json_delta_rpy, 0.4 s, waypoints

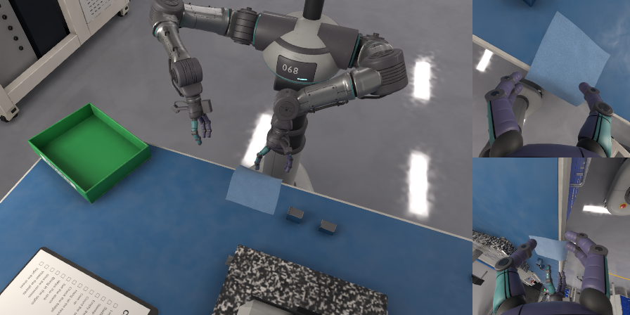R 385 -174 939, 35 34 -87, -93 -1 -37, 33, tips 0 -23 96, 8 22 97, -8 22 97. L 394 22 913, 38 1 -93, 43 -89 17, 67, tips 0 39 96, 8 -39 97, -8 -39 97. Camera 935 100 1622, -59 -19 -78, -34 94 2

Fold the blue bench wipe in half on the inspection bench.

{"right": {"position": {"x": -10.7, "y": 48.3, "z": -18.9}, "rotation": {"roll": -2.5, "pitch": -7.6, "yaw": -1.0}, "grip": 0.41, "thumb": {"thumb_x": 0.0, "thumb_y": -0.3, "thumb_z": 0.0}, "index": {"index_x": 0.0, "index_y": 0.3, "index_z": 0.0}, "middle": {"middle_x": 0.0, "middle_y": 0.4, "middle_z": 0.0}}, "left": {"position": {"x": -16.4, "y": 16.1, "z": -6.8}, "rotation": {"roll": -19.6, "pitch": 7.9, "yaw": 27.0}, "grip": 0.50, "thumb": {"thumb_x": 0.0, "thumb_y": -9.8, "thumb_z": 0.0}, "index": {"index_x": 0.0, "index_y": 17.0, "index_z": 0.0}, "middle": {"middle_x": 0.0, "middle_y": 17.3, "middle_z": 0.1}}}
